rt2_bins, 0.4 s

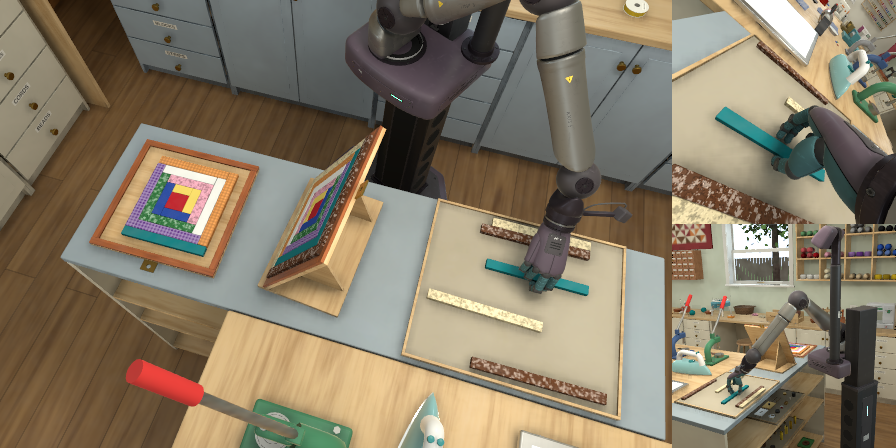R 234 578 906, 0 0 -100, 89 46 0, 28, tips 15 25 125, 24 68 126, 6 69 126, -10 41 66, -21 39 59. Base. Camera 819 525 1894, -33 -31 -89, -70 72 1

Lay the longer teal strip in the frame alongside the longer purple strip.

0 128 128 128 128 128 128 244 128 133 128 128 122 128 128 121 128 128 128 128 128 128 128 128 128 128
